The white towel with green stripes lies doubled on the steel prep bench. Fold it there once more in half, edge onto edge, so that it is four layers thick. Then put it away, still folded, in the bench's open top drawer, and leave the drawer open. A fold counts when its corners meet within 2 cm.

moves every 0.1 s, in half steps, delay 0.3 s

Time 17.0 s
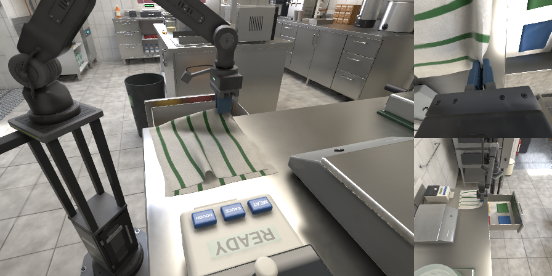C534 R511571389501600501473499596006

R525494409508500502500
R527504410506500501500
R529518410506500501500
R530530415508500500500
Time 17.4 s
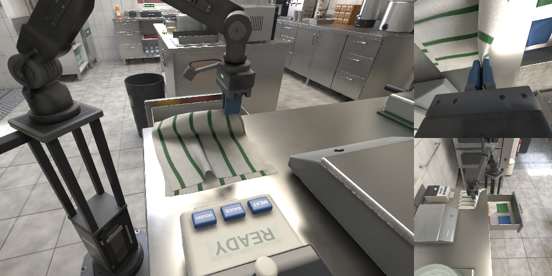C534 R515565371500600507473493596006

R531542421508500500500
R531550429508500500500
R527554445506500501500
R523550460506500501500
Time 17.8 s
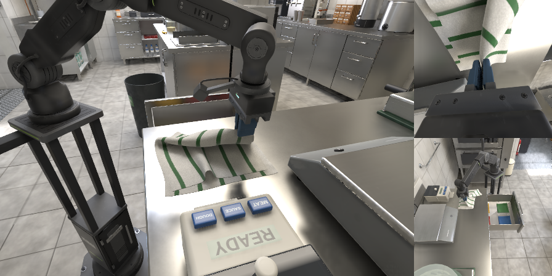C534 R522569352499599513473487595006

R514530479
hold
hold
hold
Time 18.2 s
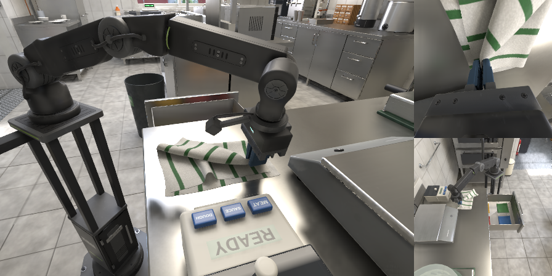C534 R527579341497598518473482595006

R506506501494500499500
R512512501490500498500
R512514501488500499500
R508514500488500499516
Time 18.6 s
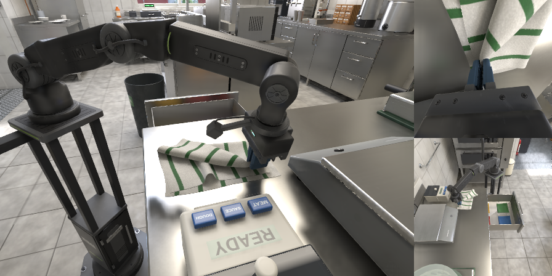C534 R527581340498598518473482595006

R504508499
hold
hold
hold
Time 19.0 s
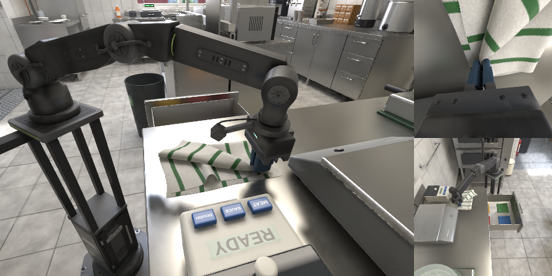C534 R529584341499600510473490596007

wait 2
R503500486490500498500
R509498473483500496500
R511486466484500492500
R507474467488500491500
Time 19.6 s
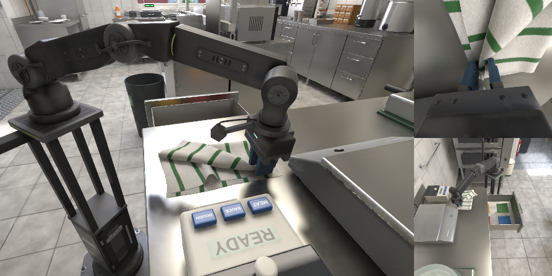C534 R529584340499600509473491596022

R489456485492502492500
R469450515497504497504
R451462539500504500500
R435486553500504502500
